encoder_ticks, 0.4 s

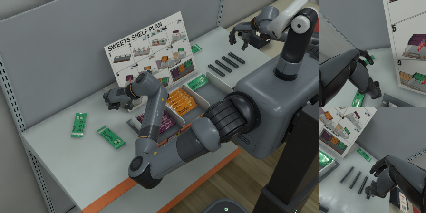R joints -22 73 10 134 50 -62 38, 469 -374 154, 0 0 -100, 100 0 0, 42, tips 17 17 124, 26 76 125, 6 76 125, -13 40 67. L joints 20 47 -41 115 5 -91 93, 566 249 80, 14 0 -99, -74 -67 -11, 34, tips 18 -11 112, 27 -81 113, 6 -44 75, -13 -40 67. Torso joints 736. Base. Camera -307 838 1194, 50 -47 -73, -66 -75 3
1802,2879,2162,3569,2615,1347,2478,42,17,17,124,26,76,125,6,76,125,-13,40,67,2276,2583,1585,3355,2106,1009,3104,34,18,-11,112,27,-81,113,6,-44,75,-13,-40,67,736,0,0,2048

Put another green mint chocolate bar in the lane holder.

1802,2879,2162,3569,2615,1347,2478,42,17,17,124,27,76,125,6,75,124,-13,40,66,2327,2618,1672,3173,2232,1066,3033,34,18,-11,112,27,-81,113,6,-44,74,-13,-40,66,736,0,0,2048
